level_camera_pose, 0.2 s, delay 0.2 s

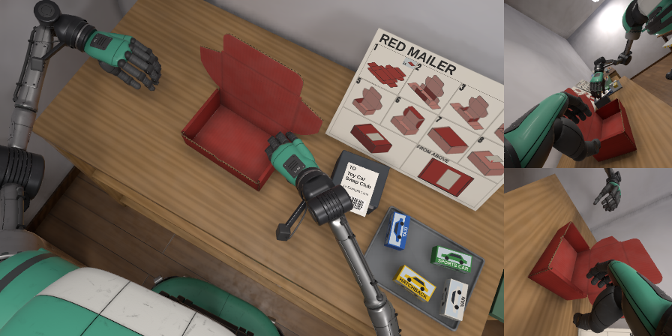R 96 832 319, 18 89 42, -71 -18 68, 66, tips 15 8 124, 21 92 125, 4 86 125, -13 87 122, -28 88 109. L -230 766 476, 54 81 -24, -74 59 33, 44, tips 15 -18 124, 21 -76 125, 4 -77 126, -13 -77 121, -27 -79 109. Base. Camera 960, 1 94 34, 100 -2 0
R524708330518589542429482568066t500500500i500500500m500500500r500500500l500500500 L442692369554581476426559533044t500500500i500500500m500500500r500500500l500500500 B500500500

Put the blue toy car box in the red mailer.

R530705322515594532450480584080t500491500i500504500m500508500r500509500l500505498 L442692369553581476426558532044t500501500r500501500
